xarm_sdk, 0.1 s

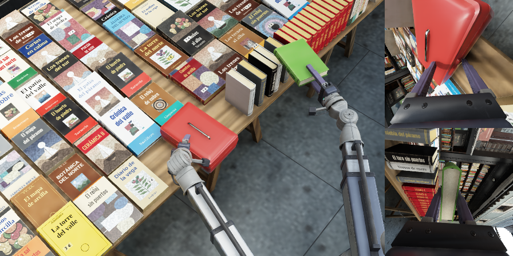R 574 -638 236, 91 -41 0, 0 -1 100, 31. L 770 -191 71, 41 -59 -70, -37 60 -71, 66. Camera 69 518 1679, 38 -40 -83, -75 -66 -3
right.set_servo_cartesian([574.0, -638.2, 236.0, 90.2, -0.2, 66.1])
right.set_gripper_position(328)
left.set_servo_cartesian([770.1, -190.8, 70.6, -134.4, 1.6, -146.8])
left.set_gripper_position(704)

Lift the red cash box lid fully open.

right.set_servo_cartesian([573.9, -638.1, 238.2, 89.6, -0.3, 66.1])
right.set_gripper_position(0)
left.set_servo_cartesian([769.7, -190.3, 73.3, -134.0, 2.7, -147.3])
left.set_gripper_position(701)
